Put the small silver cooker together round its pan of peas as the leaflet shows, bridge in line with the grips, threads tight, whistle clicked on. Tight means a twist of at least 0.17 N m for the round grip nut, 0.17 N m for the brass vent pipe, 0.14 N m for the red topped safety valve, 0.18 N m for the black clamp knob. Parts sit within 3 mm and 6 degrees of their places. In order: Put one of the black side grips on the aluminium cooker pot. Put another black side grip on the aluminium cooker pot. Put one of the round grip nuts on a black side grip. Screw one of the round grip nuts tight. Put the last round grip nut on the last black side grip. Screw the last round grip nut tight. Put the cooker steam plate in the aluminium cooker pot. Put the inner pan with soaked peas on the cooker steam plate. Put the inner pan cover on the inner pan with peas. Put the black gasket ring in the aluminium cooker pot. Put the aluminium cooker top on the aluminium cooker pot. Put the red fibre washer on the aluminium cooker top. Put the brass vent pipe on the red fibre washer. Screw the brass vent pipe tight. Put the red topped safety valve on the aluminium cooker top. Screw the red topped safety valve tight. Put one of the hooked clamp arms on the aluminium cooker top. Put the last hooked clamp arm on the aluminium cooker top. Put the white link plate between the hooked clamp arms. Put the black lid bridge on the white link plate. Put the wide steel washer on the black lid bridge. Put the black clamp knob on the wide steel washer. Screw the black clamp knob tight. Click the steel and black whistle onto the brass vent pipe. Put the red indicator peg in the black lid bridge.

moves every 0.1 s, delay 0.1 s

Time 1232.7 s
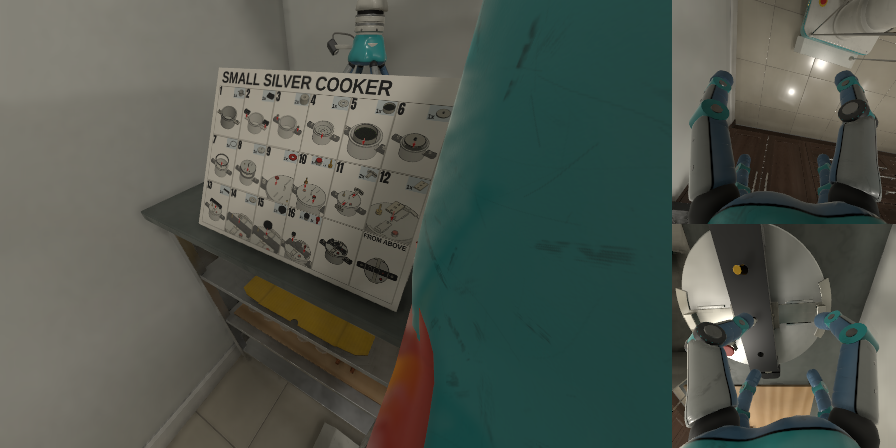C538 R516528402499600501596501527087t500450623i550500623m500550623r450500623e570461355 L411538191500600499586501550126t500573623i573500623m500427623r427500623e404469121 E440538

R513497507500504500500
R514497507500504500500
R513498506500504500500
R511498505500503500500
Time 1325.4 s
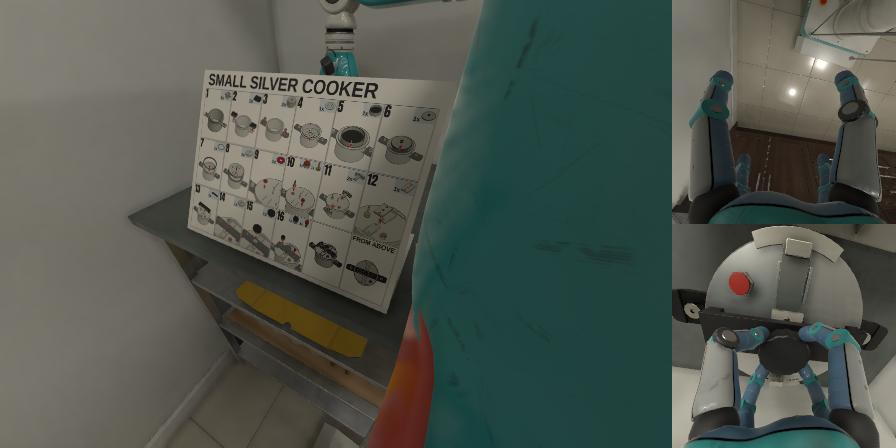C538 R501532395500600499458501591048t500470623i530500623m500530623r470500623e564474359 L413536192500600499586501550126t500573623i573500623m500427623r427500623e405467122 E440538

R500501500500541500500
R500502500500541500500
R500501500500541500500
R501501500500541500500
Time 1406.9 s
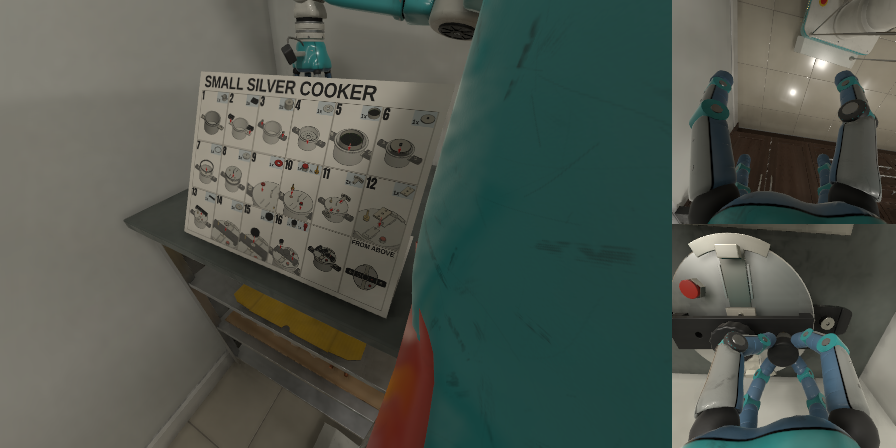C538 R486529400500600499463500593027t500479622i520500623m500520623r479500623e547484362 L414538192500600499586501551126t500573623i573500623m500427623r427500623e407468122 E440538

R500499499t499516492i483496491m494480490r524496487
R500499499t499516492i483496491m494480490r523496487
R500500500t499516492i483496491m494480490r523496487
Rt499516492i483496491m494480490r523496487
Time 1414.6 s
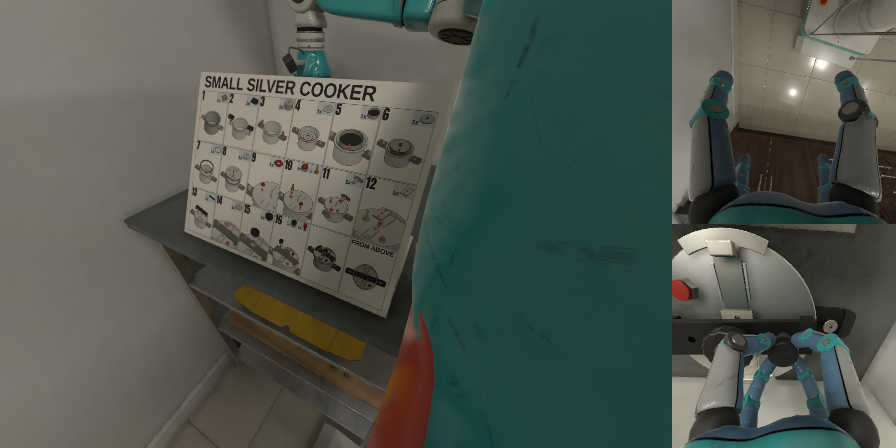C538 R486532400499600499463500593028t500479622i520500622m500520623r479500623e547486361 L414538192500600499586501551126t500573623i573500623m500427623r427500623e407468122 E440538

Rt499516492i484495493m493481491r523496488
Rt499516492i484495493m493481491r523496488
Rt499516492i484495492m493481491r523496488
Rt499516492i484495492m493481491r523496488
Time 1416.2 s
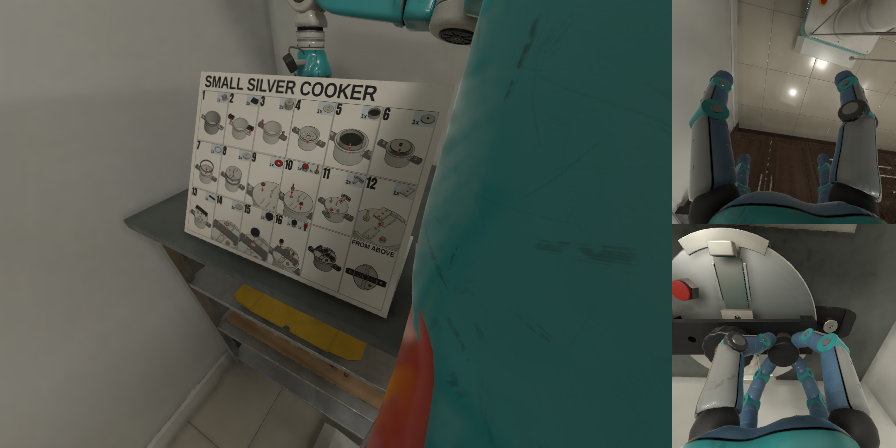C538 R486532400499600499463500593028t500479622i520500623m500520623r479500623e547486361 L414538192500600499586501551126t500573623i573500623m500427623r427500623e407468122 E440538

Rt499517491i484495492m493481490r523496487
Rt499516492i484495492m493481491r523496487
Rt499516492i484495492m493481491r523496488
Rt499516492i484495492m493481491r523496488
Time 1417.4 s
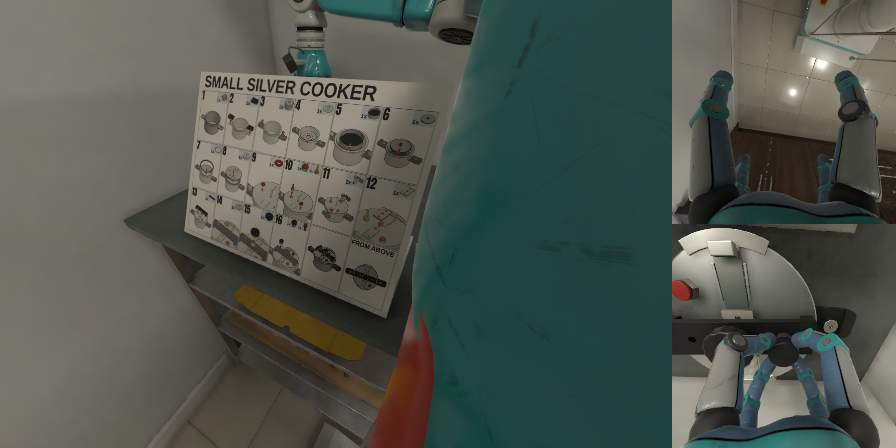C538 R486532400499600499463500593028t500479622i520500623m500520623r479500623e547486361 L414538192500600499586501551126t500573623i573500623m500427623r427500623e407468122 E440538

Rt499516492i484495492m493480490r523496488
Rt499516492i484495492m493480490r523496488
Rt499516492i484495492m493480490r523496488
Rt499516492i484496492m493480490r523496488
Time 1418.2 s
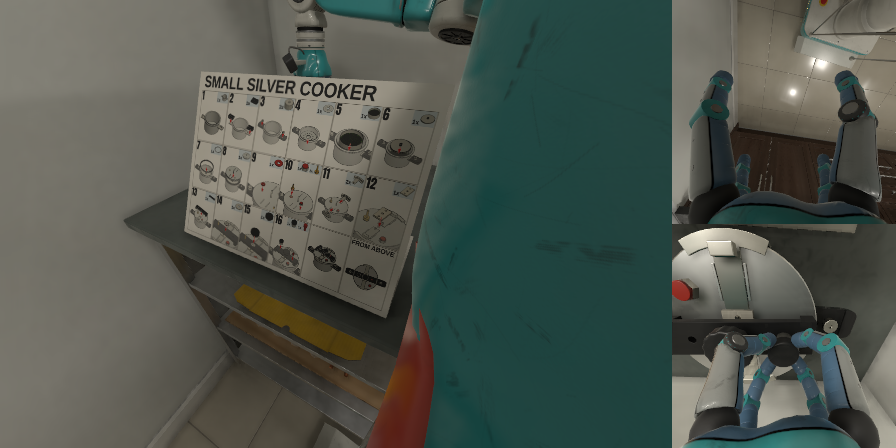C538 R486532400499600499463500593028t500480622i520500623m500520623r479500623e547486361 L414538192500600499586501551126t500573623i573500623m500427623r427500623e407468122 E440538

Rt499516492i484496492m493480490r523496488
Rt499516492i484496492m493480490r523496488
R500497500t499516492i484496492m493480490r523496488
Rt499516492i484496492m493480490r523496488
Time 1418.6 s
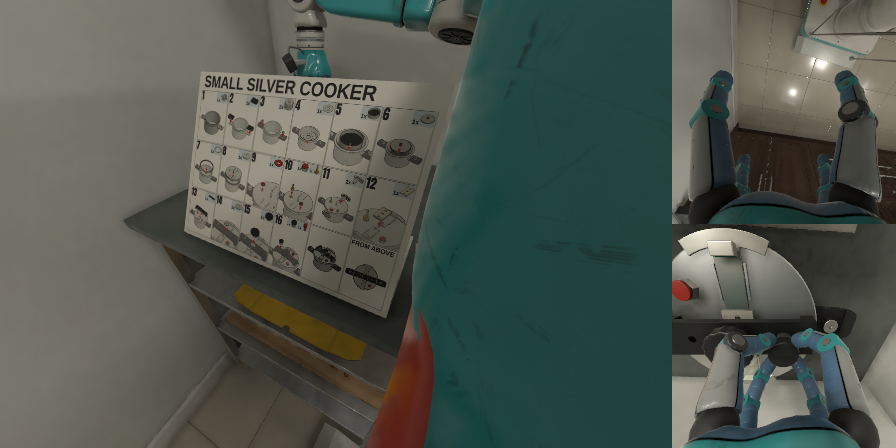C538 R488533404500600499464501593028t500480622i520500622m500520623r479500623e549486365 L415539196500600499587501550126t500573623i573500623m500427623r427500623e407469126 E440538

Rt499516492i484496492m493480491r523496488
Rt499516492i484496492m493480491r523496488
Rt499516492i484496492m493480491r523496488
Rt499516492i484496492m493481490r523496487
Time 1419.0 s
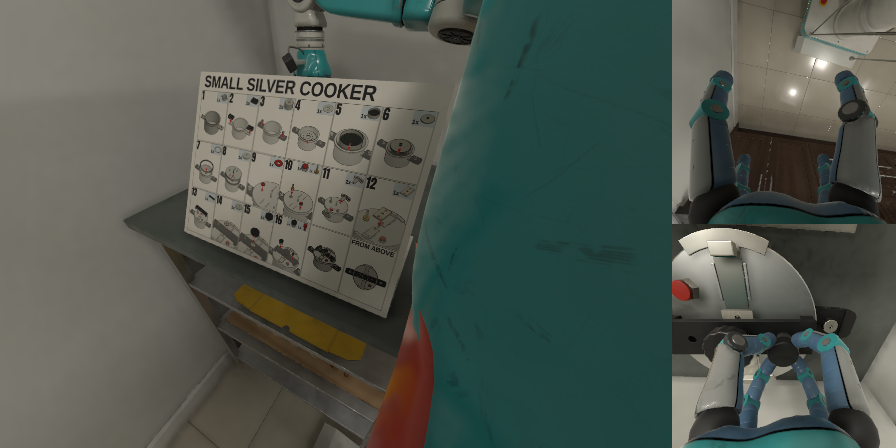C538 R486532400500600499463501593028t500479622i520500623m500520623r479500623e547486361 L414538192500600499586501551126t500573623i573500623m500427623r427500623e407468122 E440538

R500497500t499516492i484496492m493481490r523496487
Rt499516492i484496492m493481490r523496487
Rt499516492i484496492m493481491r524496487
Rt499516492i484495492m493481491r524496487
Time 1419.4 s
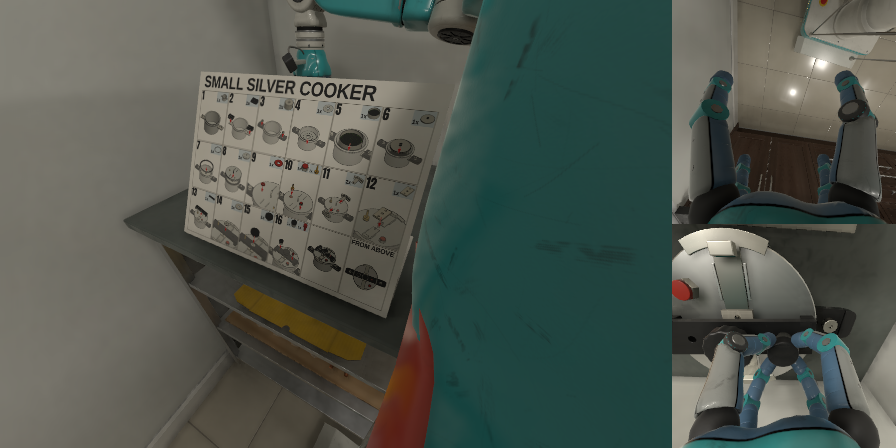C538 R486532400500600499463501593027t500479622i520500623m500520623r479500623e547486361 L414538192500600499586501551126t500573623i573500623m500427623r427500623e407468122 E440538

Rt499516492i484495492m493481491r523496487
Rt499516492i484495493m493481491r523496488
R500496500t499516492i484495492m493481491r523496487
Rt499516492i484495492m493481491r524496487
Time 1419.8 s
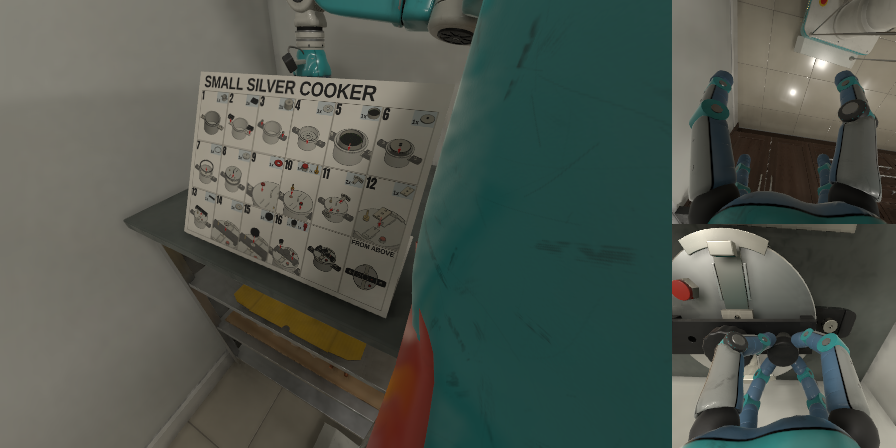C538 R486532400500600499463501593028t500479623i520500623m500520623r479500623e547486361 L414538192500600499586501551126t500573623i573500623m500427623r427500623e407468122 E440538

Rt499516492i484495492m493481491r524496487
R500498500t499516492i484495492m493481491r524496487
Rt499516492i484495492m493481491r524496487
Rt499516492i484495492m493481491r523496488
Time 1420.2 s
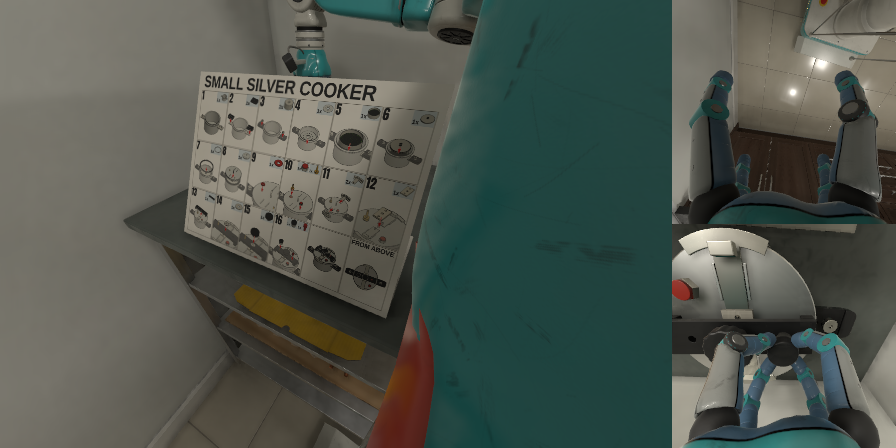C538 R488533404500600499464501593028t500479623i520500623m500520623r479500623e549486365 L415539196500600499587501550126t500573623i573500623m500427623r427500623e407469126 E440538

Rt499516492i484495492m493481491r523496488
Rt499516492i484495492m493481491r523496487
Rt499516492i484495492m493481491r523496487
Rt499516492i484495492m493481491r524496487
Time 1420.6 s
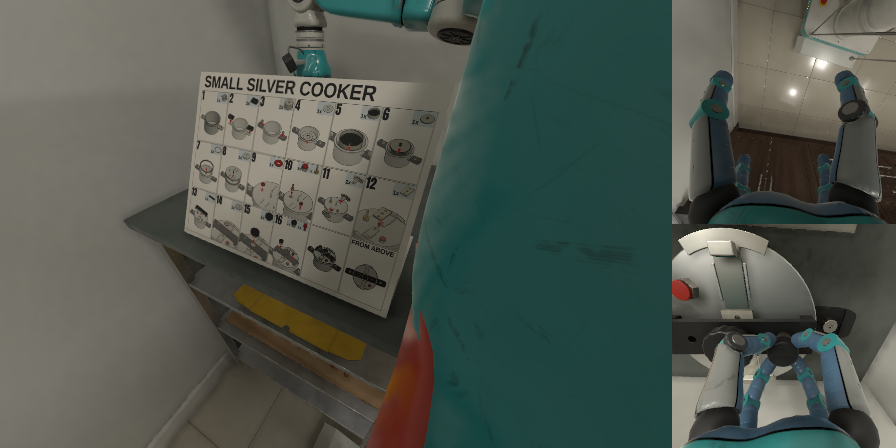C538 R486532400500600499463501593028t500479623i520500623m500520623r479500623e547486361 L414538192500600499586501551126t500573623i573500623m500427623r427500623e407468122 E440538

Rt499516492i484495492m493481491r523496487
Rt499516492i484495492m493481491r523496488
Rt499516492i484495492m493481491r523496488
Rt499516492i484495492m493481491r523496487
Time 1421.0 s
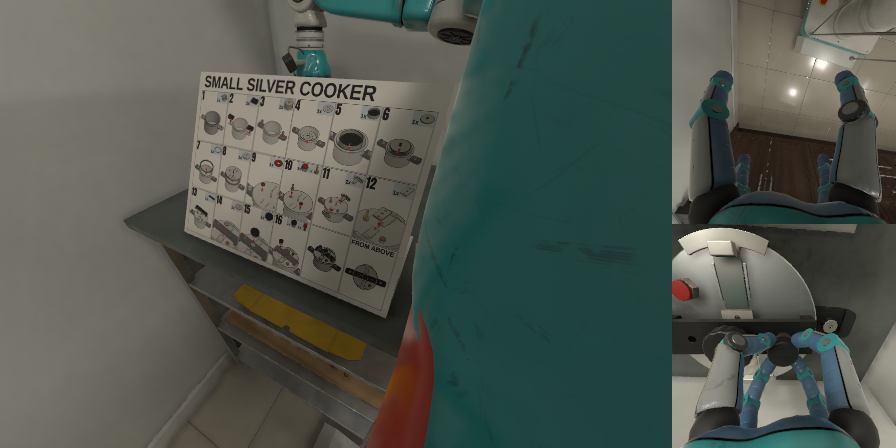C538 R486532400500600499463501593028t500479623i520500623m500520623r479500623e547486361 L414538192500600499586501551126t500573623i573500623m500427623r427500623e407468122 E440538

Rt499516492i484495492m493481491r523496487
Rt499516492i484495492m493481491r523495487
Rt499516492i484495492m493481491r523495487
Rt499516492i484495492m493481491r523495487
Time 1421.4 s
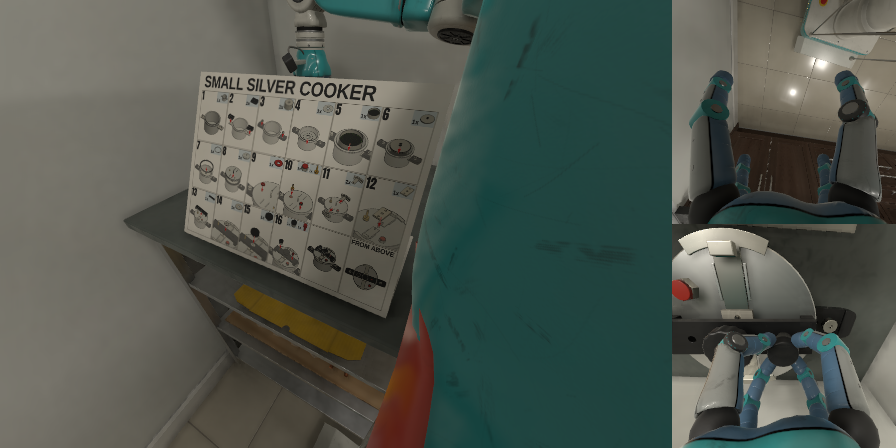C538 R486532400500600499463501593028t500479623i520500623m500520623r479500623e547486361 L414538192500600499586501551126t500573623i573500623m500427623r427500623e407468122 E440538

Rt499516492i484495492m493481491r523495487
Rt499516492i484495492m493481491r523495487
Rt499516492i484495492m493481491r523495488
Rt499516492i484495492m493481491r523495488
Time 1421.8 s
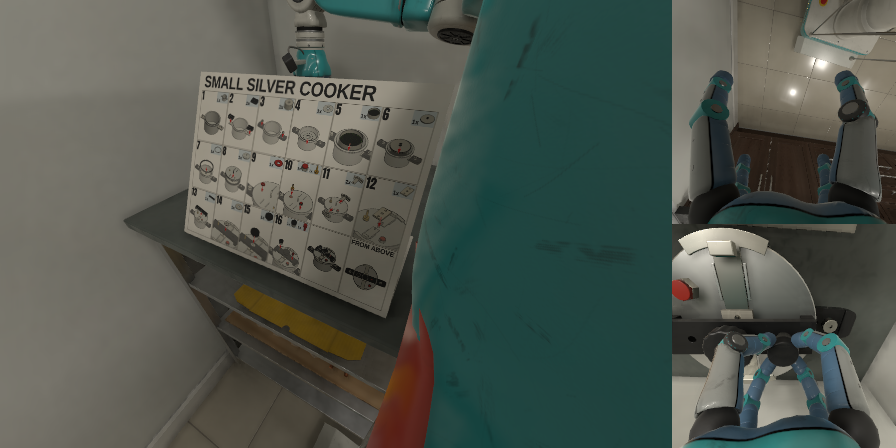C538 R486532400500600499463501593028t500479623i520500623m500520623r479500623e547486361 L414538192500600499586501551126t500573623i573500623m500427623r427500623e407468122 E440538

R501497499t499516492i484495492m493481491r523495487
Rt499516492i484495492m493481491r523495487
Rt499517491i484495492m493481491r524495487
Rt499517492i484495492m493481491r524495487
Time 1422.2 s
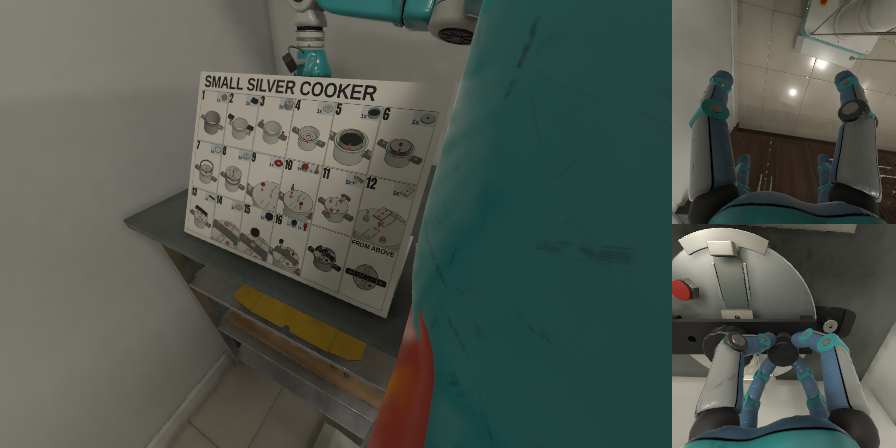C538 R488533404499600499464501593028t500479623i520500623m500520623r479500623e549486365 L415539196500600499587501550126t500573623i573500623m500427623r427500623e407469126 E440538

Rt499517491i484495492m493481491r524495487
Rt499516492i484495492m493481491r524495487
Rt499516492i484495492m493481491r523495487
R501496500t499517492i484495492m493481491r524495487
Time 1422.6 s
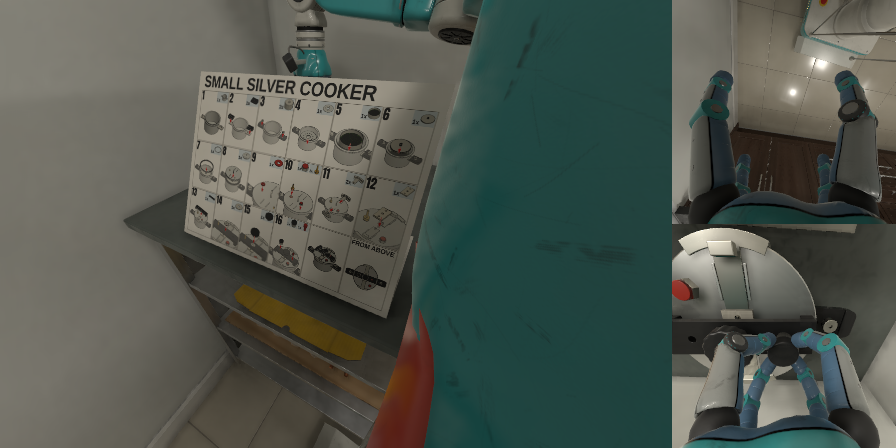C538 R488533404499600499464501593028t500479622i520500623m500520623r479500623e549486365 L415539196500600499587501550126t500573623i573500623m500427623r427500623e407469126 E440538

Rt499517491i484495492m493481491r524495487
Rt499517492i484495492m493481491r525495486
Rt499517491i484495492m493481491r524495486
Rt499517492i484495492m493481491r524495487
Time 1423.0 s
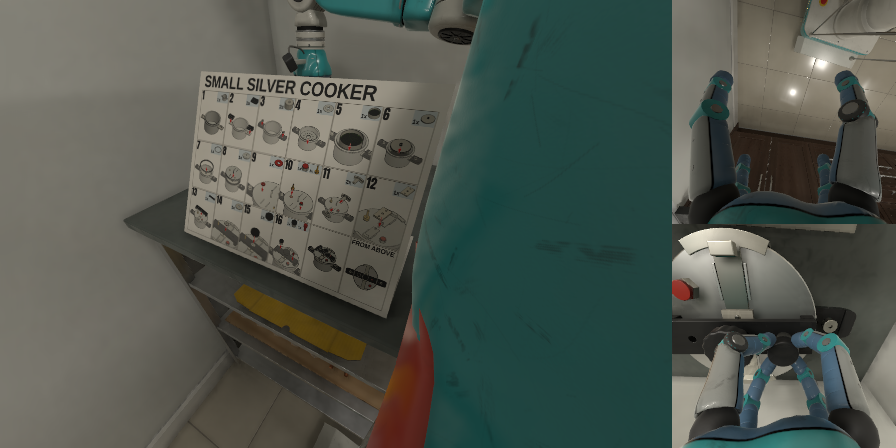C538 R486532400500600499463501593028t500479623i520500623m500520623r479500623e547486361 L414538192500600499586501551126t500573623i573500623m500427623r427500623e407468122 E440538

Rt499517492i484495492m493481491r524495487
Rt499517492i484495492m493481491r524495487
Rt499517491i484495492m493481491r524495486
Rt499517491i484495492m493481491r525495486
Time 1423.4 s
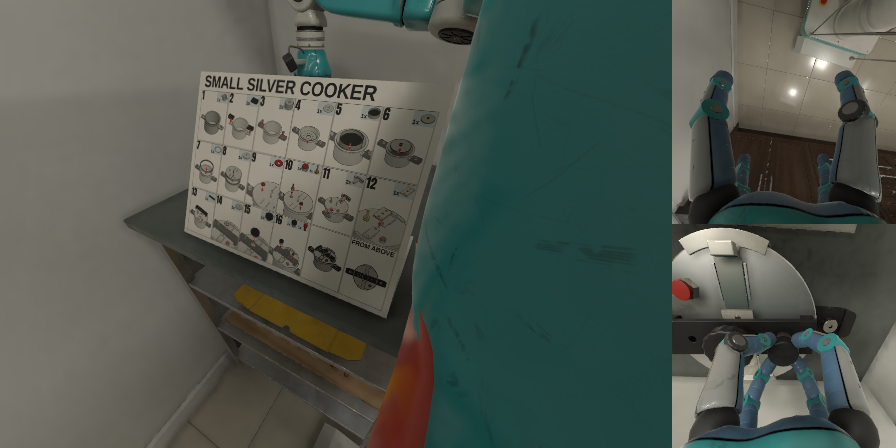C538 R488533404500600499464501593028t500479623i520500623m500520623r479500623e549486365 L415539196500600499587501550126t500573623i573500623m500427623r427500623e407469126 E440538

Rt499517491i484495492m493481491r524495486
Rt499517492i484495492m493481491r524495487
Rt499516492i484495492m493481491r524495487
Rt499516492i484495492m493481491r524495487
Rt499517491i484495492m493481491r524495486
Rt499517491i484495492m493481491r524495486
Rt499517491i484495492m493481491r524495486
Rt499517492i484495492m493481491r524495487
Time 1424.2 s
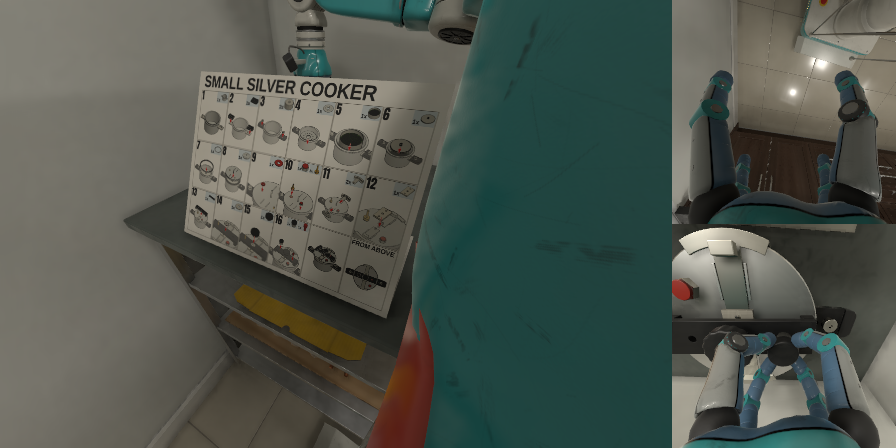C538 R488533404500600499464501593028t500479623i520500623m500520623r479500623e549486365 L415539196500600499587501550126t500573623i573500623m500427623r427500623e407469126 E440538

R501497499t499516492i484495492m493481491r524495487
R501498499t499517492i484495492m493481491r524495487
Rt499517491i484495492m493481491r524495487
R501499499t499517491i484495492m493481491r524495487
Rt499517491i484495492m493481491r524495487
Rt499516492i484495492m493481491r523495488
Rt499516492i484495492m493481491r523495488
Rt499516492i484495492m493481491r523495488
Rt499516492i484495492m493481491r523495488
Rt499516492i484495492m493481491r523495488
Rt499516492i484495492m493481491r523495488
Rt499509496i491497497m497490496r512497495
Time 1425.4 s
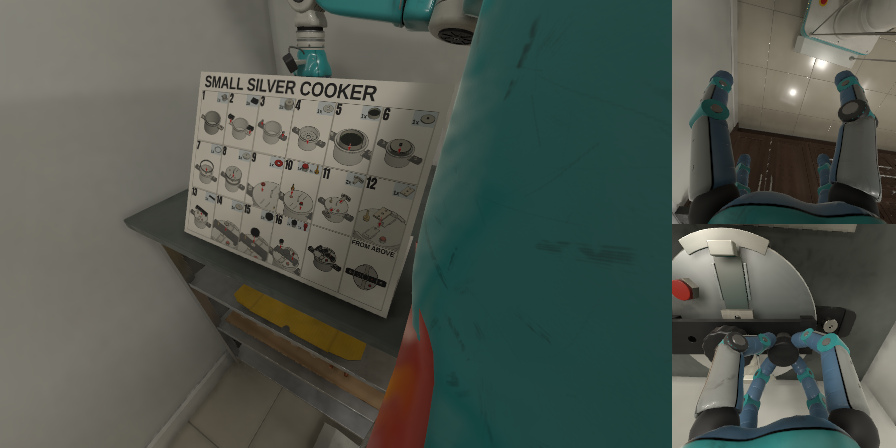C538 R486532400499600499463500593028t500479623i520500623m500520623r479500623e547486361 L414538192500600499586501551126t500573623i573500623m500427623r427500623e407468122 E440538

Rt500499500i499500500m500499500r501500500
Rt500498500i501500500m500501500r499500500
R501500500t500497500i503500500m500502500r498500500
Rt500497500i504500500m500503500r497500500
Rt500494500i506500500m500508500r494500500
Rt500496500i506500500m500508499
Ri504500500m500505499
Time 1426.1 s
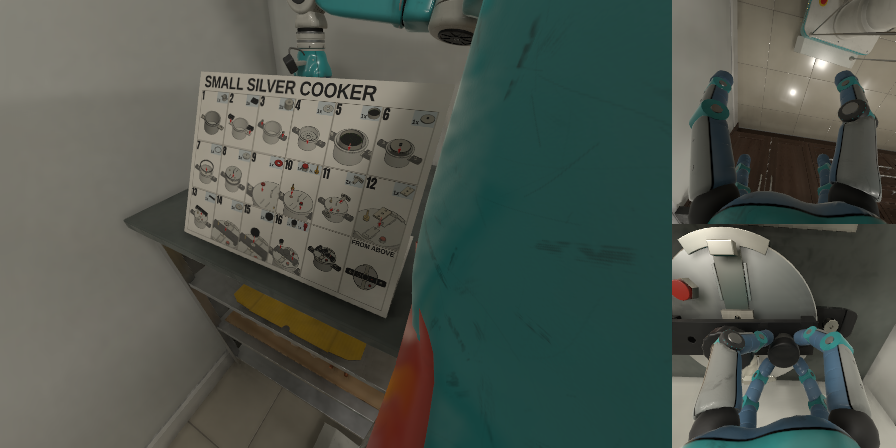C538 R486533400500600499463501593037t500474623i525500623m500524624r475500623e547486361 L414538192500600499586501551126t500573623i573500623m500427623r427500623e407468122 E440538

hold
hold
Rt500499500
Rm500499500
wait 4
R501495499
R501492499
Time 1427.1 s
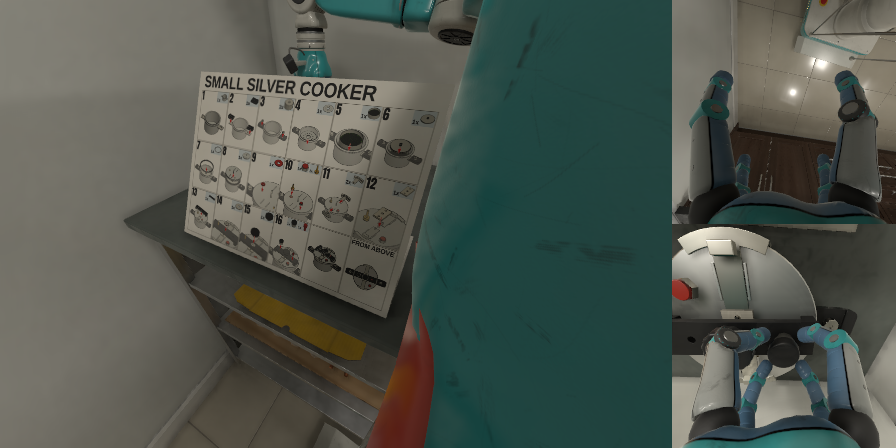C538 R486533400500600499463501593044t500471623i529500623m500528623r471500623e547486361 L414538192500600499586501551126t500573623i573500623m500427623r427500623e407468122 E440538

R500489499
R500488499
R501488499
R502488498
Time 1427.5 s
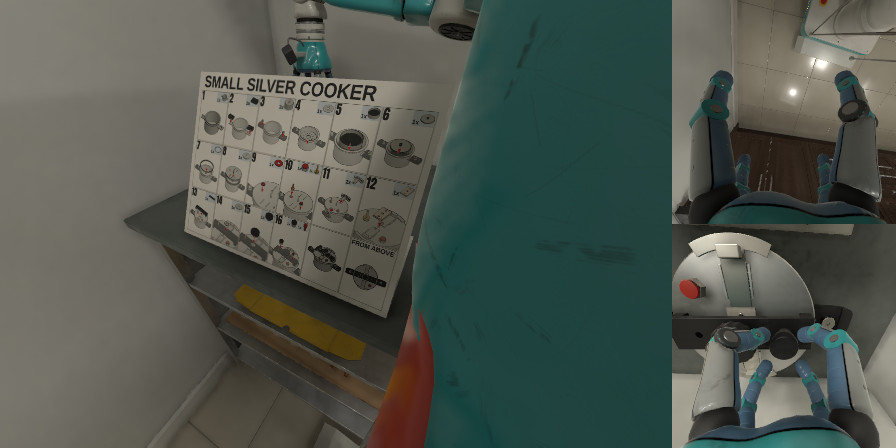C538 R486529400499600499463501593044t500471623i529500623m500528623r471500623e547485362 L414538192500600499586501551126t500573623i573500623m500427623r427500623e407468122 E440538

R504488497
R507489497
R510491497
R511492496
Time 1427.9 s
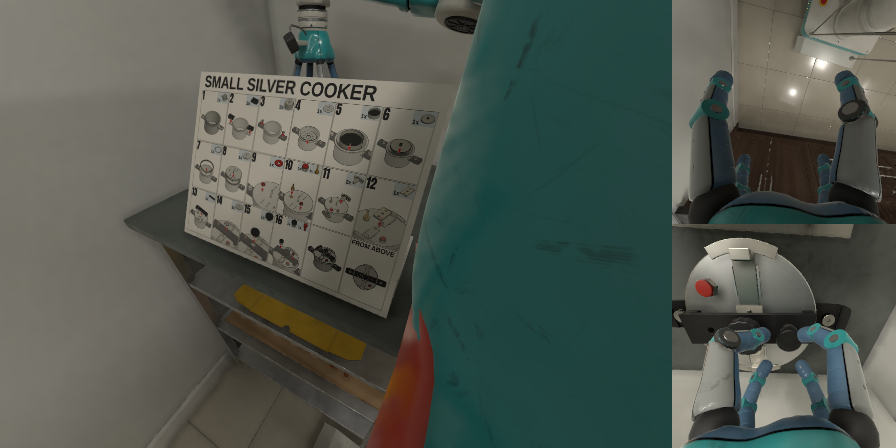C538 R488525399499600499463500593044t500471623i529500623m500528623r471500623e549483362 L414538192500600499586501551126t500573623i573500623m500427623r427500623e407468122 E440538

R512493495500499500500
R512495495
R513496495
R513496495
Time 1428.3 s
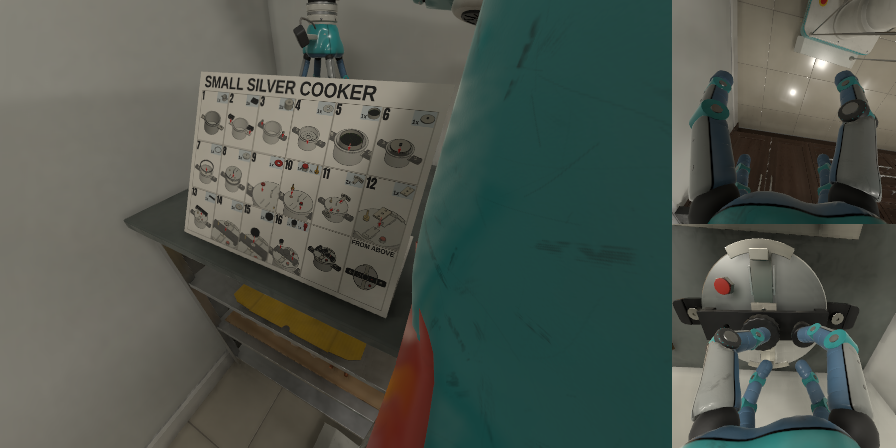C538 R493523397499600499462500592044t500471623i529500623m500528623r471500623e555481361 L414538192500600499586501551126t500573623i573500623m500427623r427500623e407468122 E440538

R513498495
R514499494
R514499495
R513499495
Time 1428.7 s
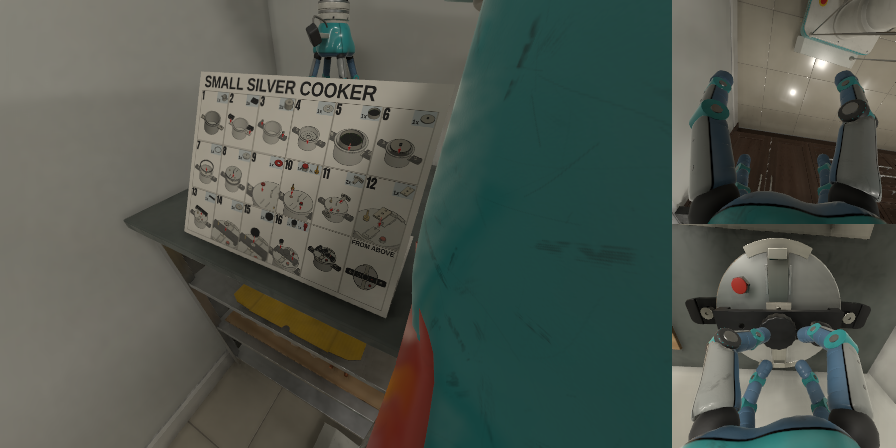C538 R499523395499600499462500592044t500471623i529500623m500528623r471500623e561479360 L414538192500600499586501551126t500573623i573500623m500427623r427500623e407468122 E440538

R512498495
R512498495
R512498495
R510498496
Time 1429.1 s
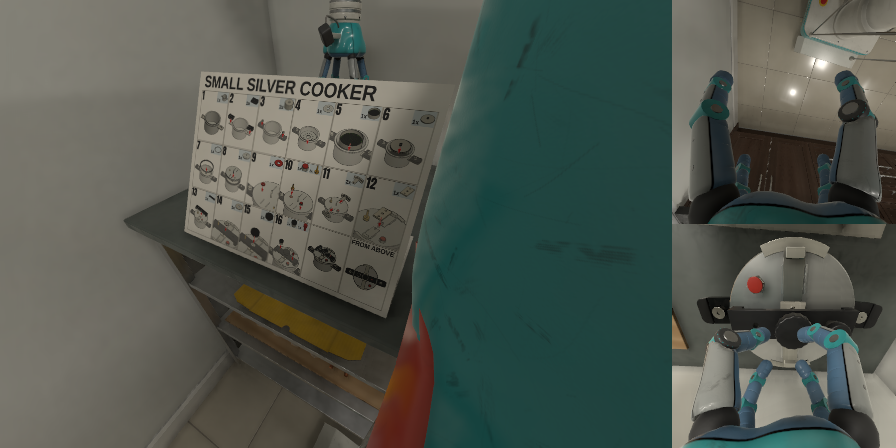C538 R504523393500600499462500592044t500471623i529500623m500528623r471500623e567476359 L414538192500600499586501551126t500573623i573500623m500427623r427500623e407468122 E440538

R508498497
R506498497
hold
hold
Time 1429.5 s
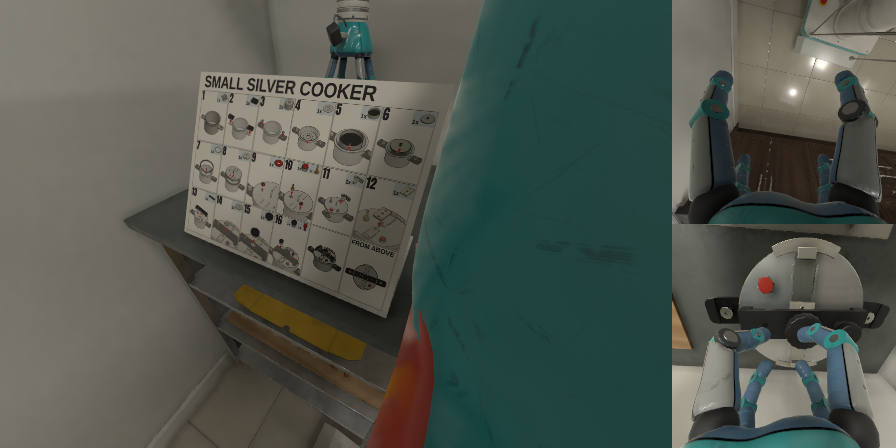C538 R507522392499600499462500592044t500471623i529500623m500528623r471500623e571474358 L414538192500600499586501551126t500573623i573500623m500427623r427500623e407468122 E440538

hold
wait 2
B499500500
B495500500
B489500500
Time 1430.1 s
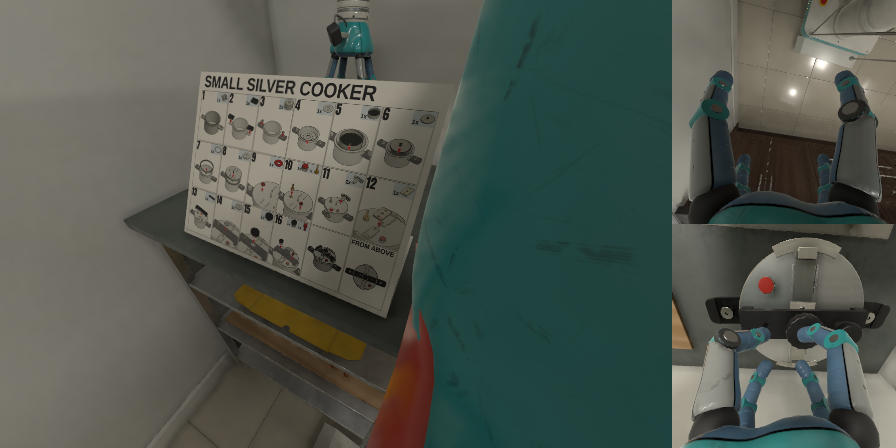C538 R507522392500600499462501592044t500471623i529500623m500528623r471500623e571474358 L414538192500600499586501551126t500573623i573500623m500427623r427500623e407468122 E440538

R502498499500500500500 B483500500
B477500498
B472501497
R502498499 B466501496
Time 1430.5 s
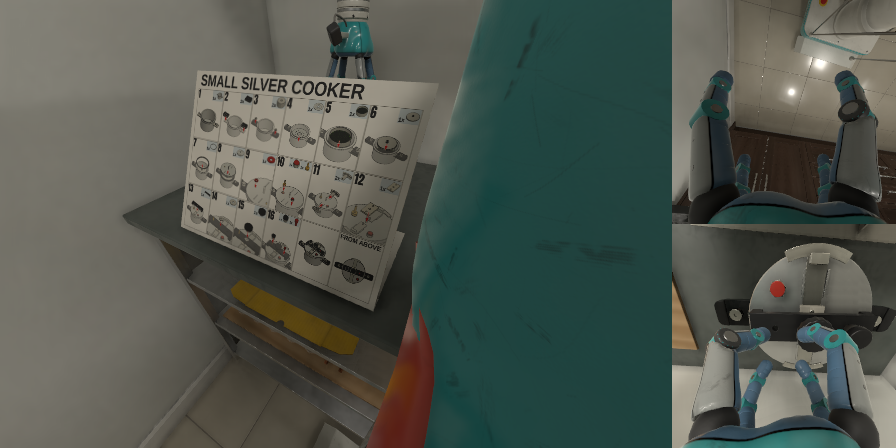C538 R509523389500600499463501593044t500471623i529500623m500528623r471500623e574474355 L415538191500600499587501550126t500573623i573500623m500427623r427500623e407469120 E440538

B461501496
B456501497
B451501498
B446502499
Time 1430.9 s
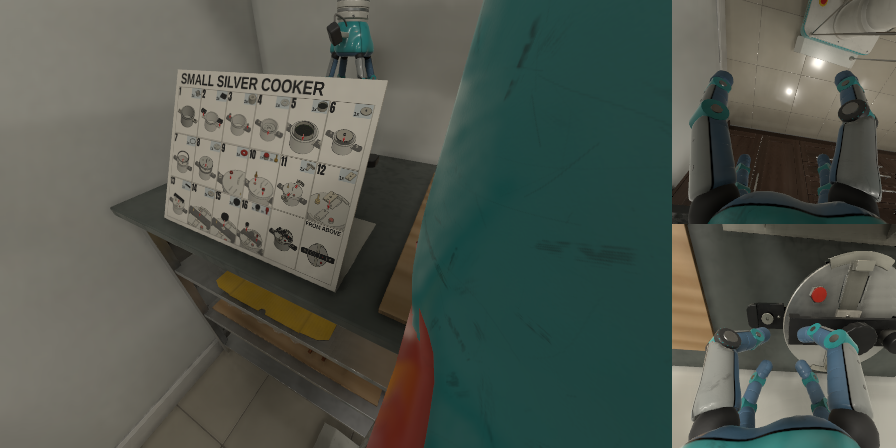C539 R512523388500600499463501593044t500471623i529500623m500528623r471500623e579474352 L419539189500600499586501550126t500573623i573500623m500427623r427500623e413469117 E440538

B443502500
B439502501
B435501502
B433501504
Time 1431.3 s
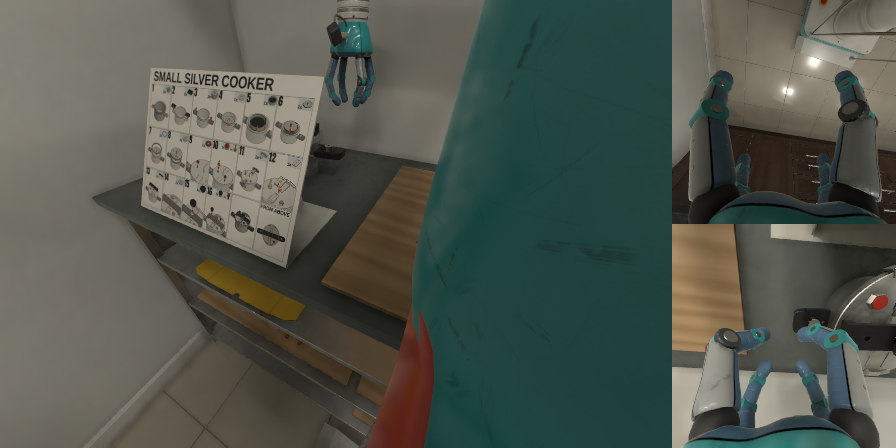C538 R514523386500600499463501593044t500471623i529500623m500528623r471500623e578475352 L420539187500600499586501550126t500573623i573500623m500427623r427500623e412469117 E440538

B431501505
B429501506
B427500507
B427500507
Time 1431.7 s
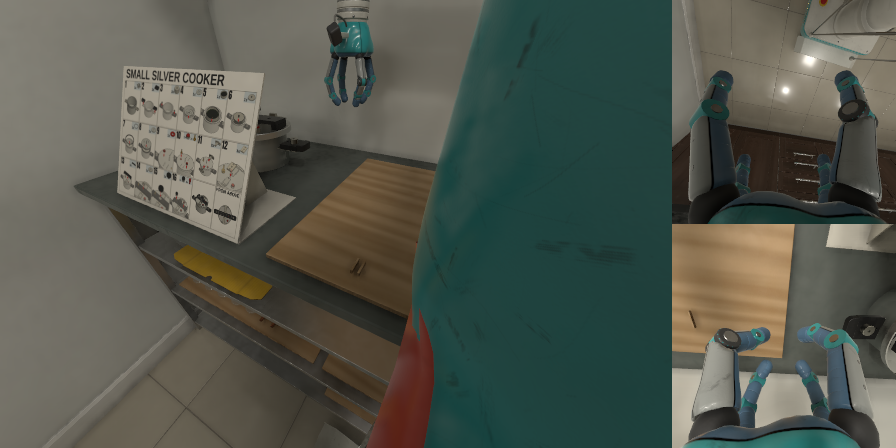C538 R508524390500600499462501593044t500471623i529500623m500528623r471500623e572475356 L415540190500600499586501551126t500573623i573500623m500427623r427500623e408470120 E440538

B426500506
B427500506
B427500505
B428501505
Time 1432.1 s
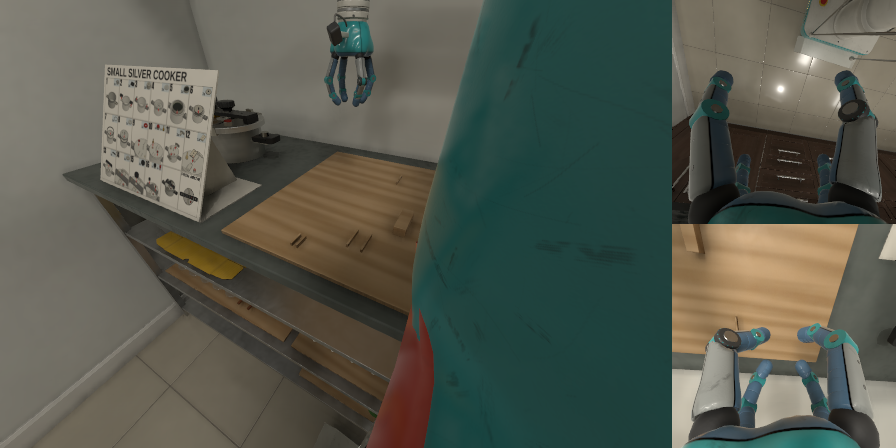C538 R512521390500600499462501593044t500471623i529500623m500528623r471500623e576472356 L419537190500600499586501551126t500573623i573500623m500427623r427500623e411467120 E440538

B429501505
B432500506
B434500507
B437500506
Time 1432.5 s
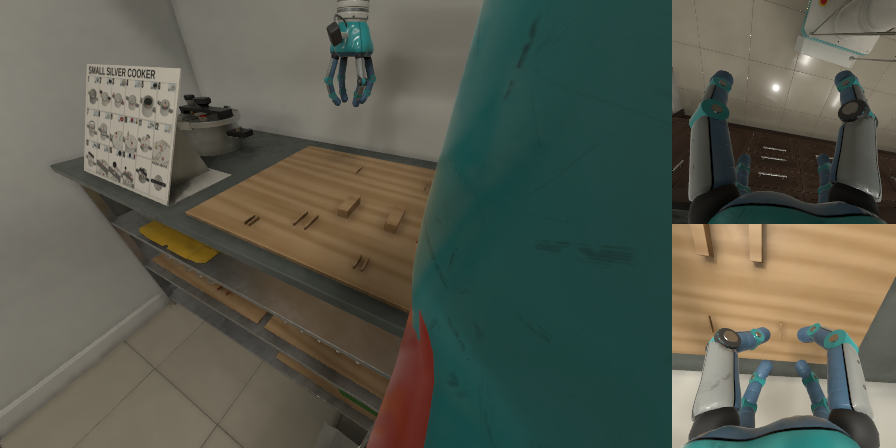C537 R507520389500600499462501593044t500471623i529500623m500528623r471500623e571472355 L413536190499600499586501550126t500573623i573500623m500427623r427500623e405467120 E440538

B441500506
B445500506
B448500506
B452500506
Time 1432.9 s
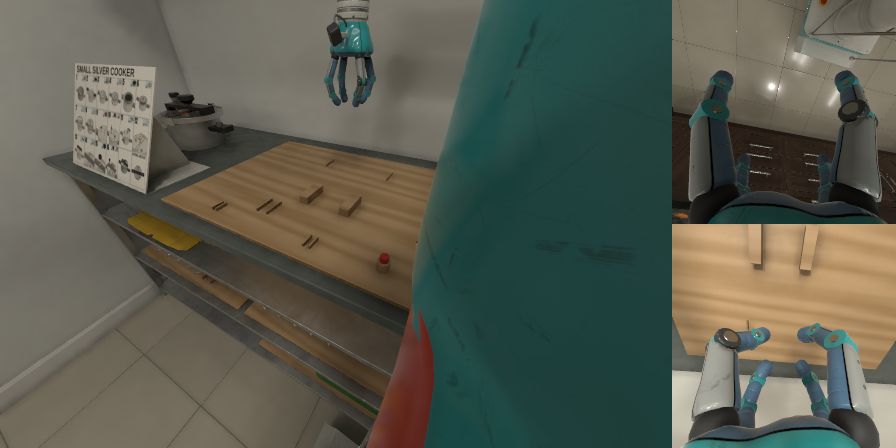C537 R515522393500600499464501593044t500471623i529500623m500528623r471500623e578473357 L418538195499600499587501549126t500573623i573500623m500427623r427500623e408468125 E440538

B458500506
L500499500 B463500506
B468499506
B474499506
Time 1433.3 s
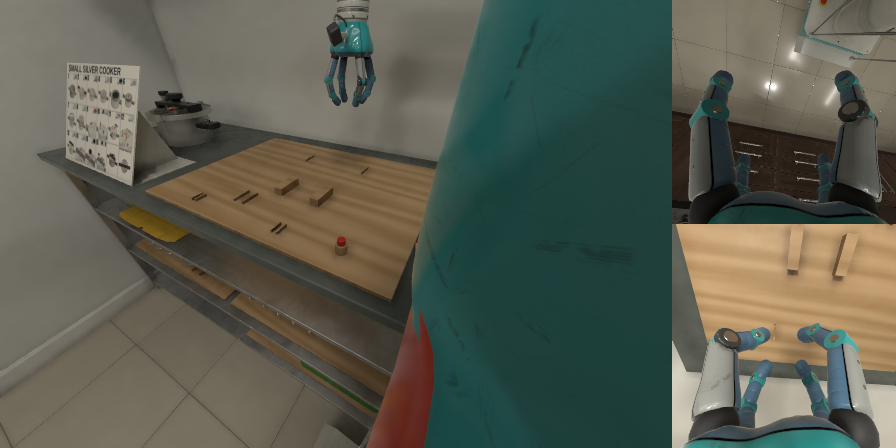C538 R508520392500600499462501593044t500471623i529500623m500528623r471500623e572471358 L415536192499600499586501551126t500573623i573500623m500427623r427500623e407466122 E440538

B480500504
B485500503
B491500503
hold
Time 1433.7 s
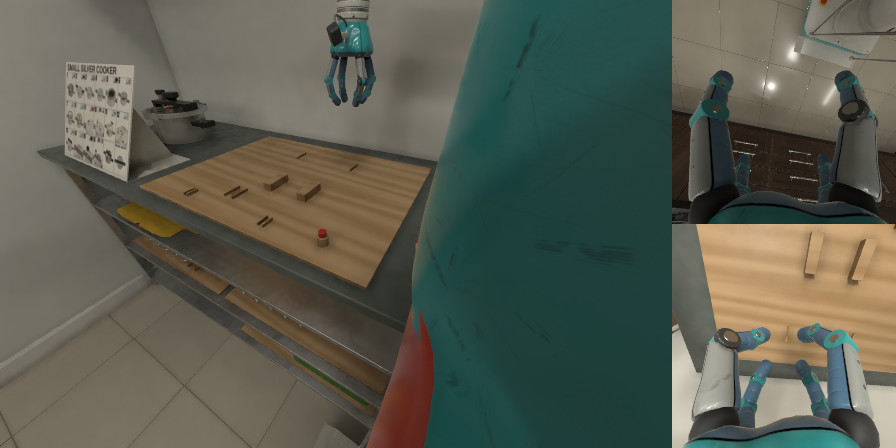C538 R510522389500600499462501592044t500471623i529500623m500528623r471500623e574473355 L418538189499600499586501551126t500573623i573500623m500427623r427500623e410468119 E440538

hold
hold
hold
hold
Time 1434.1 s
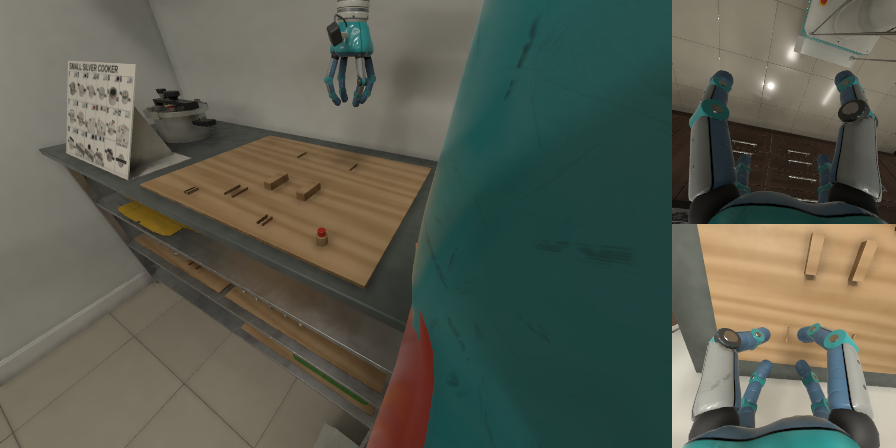C538 R509525394500600499462501593044t500471623i529500623m500528623r471500623e574476360 L416541194500600499586501551126t500573623i573500623m500427623r427500623e408471124 E440538

hold
R500499500 L500499500
hold
hold
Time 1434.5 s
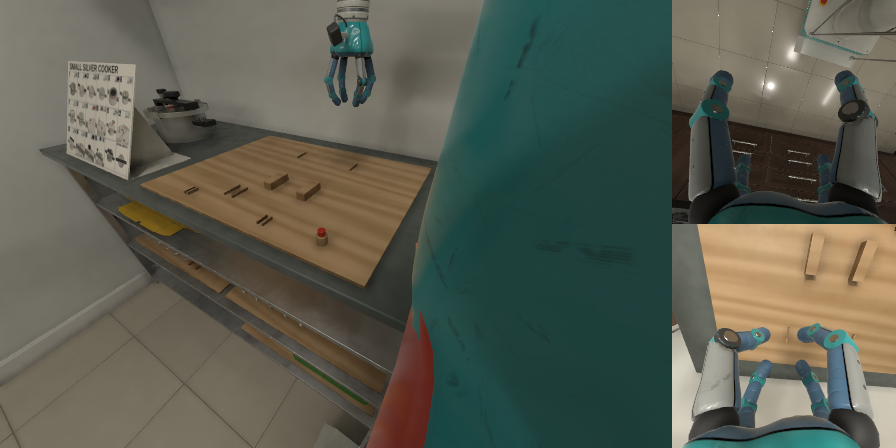C538 R509525394500600499462501593044t500471623i529500623m500528623r471500623e573476360 L416541194500600499586501550126t500573623i573500623m500427623r427500623e408471124 E440538

hold
hold
R500499498i499500500r501500500
R500502492t500501500i498500500m500498500r502500500
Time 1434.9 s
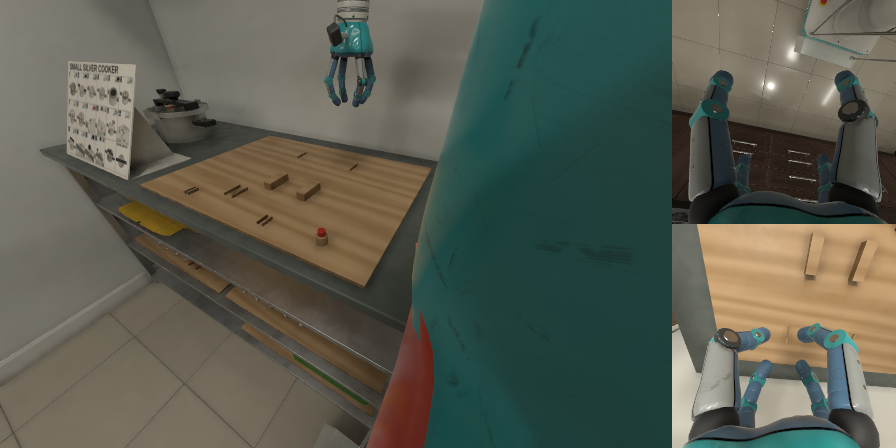C538 R509525394500600499462501593044t500471623i529500623m500528623r471500623e573476360 L416541194500600499586501550126t500573623i573500623m500427623r427500623e408471124 E440538

R499506485t500506498i490500497m500491497r510500497
R496512475500501500500t500501500i498500500m500499500r502500500
R494517468t500506498i491500497m500491497r510500497
R493519465t500500501i502500501m500501501r498500501
